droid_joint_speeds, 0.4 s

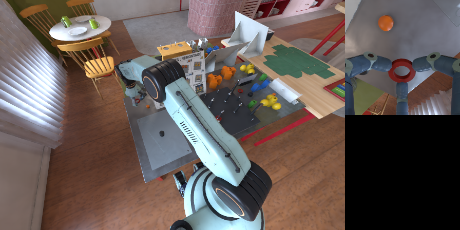R joints -19 52 59 -4 61 -79, 596 213 866, 0 0 -100, -17 99 0, 33, tips 0 -25 132, 21 12 132, -22 12 132. Torso joints 255. Base. Camera 38 183 1489, 49 -21 -85, -38 -92 0

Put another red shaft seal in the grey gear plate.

[0.01, -0.52, 0.57, 0.01, -0.07, 0.04, 0.87, 0.000, 0.000, 0.000, 0.000, 0.000, 0.000, 0.000, 0.000, 0.000, 0.000, 0.000, 0.000, 0.000]
